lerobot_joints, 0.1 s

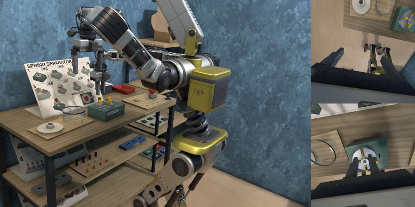R joints 91 -13 -90 38 -89 90 -135, 532 77 132, 0 0 -100, 11 -99 0, 29. L joints 2 128 18 113 132 -90 29, 321 326 332, 0 0 -100, 0 -100 0, 110. Torso joints 382. Base. Camera -536 1004 573, 56 -76 -33, -79 -61 8
{"right_j1.pos": 90.7, "right_j2.pos": -13.4, "right_j3.pos": -90.3, "right_j4.pos": 37.5, "right_j5.pos": -89.3, "right_j6.pos": 90.3, "right_j7.pos": -135.3, "right_grip.pos": 26, "left_j1.pos": 2.3, "left_j2.pos": 128.1, "left_j3.pos": 17.6, "left_j4.pos": 113.5, "left_j5.pos": 132.5, "left_j6.pos": -90.4, "left_j7.pos": 29.0, "left_grip.pos": 100, "t1.pos": 382.3, "forward.pos": 0.0, "left.pos": 0.0, "turn_left.pos": 0.0}

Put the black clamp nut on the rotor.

{"right_j1.pos": 92.7, "right_j2.pos": -4.8, "right_j3.pos": -89.3, "right_j4.pos": 50.3, "right_j5.pos": -88.3, "right_j6.pos": 92.3, "right_j7.pos": -130.9, "right_grip.pos": 26, "left_j1.pos": 2.2, "left_j2.pos": 128.1, "left_j3.pos": 17.6, "left_j4.pos": 113.5, "left_j5.pos": 132.5, "left_j6.pos": -90.4, "left_j7.pos": 29.0, "left_grip.pos": 100, "t1.pos": 382.1, "forward.pos": 0.0, "left.pos": 0.0, "turn_left.pos": 0.0}
